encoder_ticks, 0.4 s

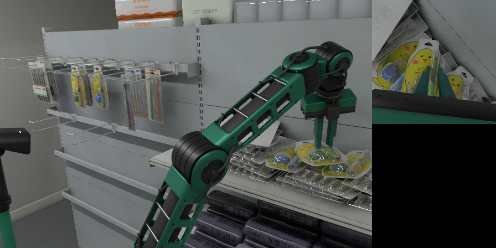R joints -125 -21 -141 48 13 99 -74, 796 -335 97, 33 15 -93, 63 -77 10, 21. Camera -167 -676 464, 71 64 -29, 66 -75 -6
631,1809,444,2597,2200,3177,1209,21

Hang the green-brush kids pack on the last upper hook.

677,1832,490,2588,2237,3169,1172,0
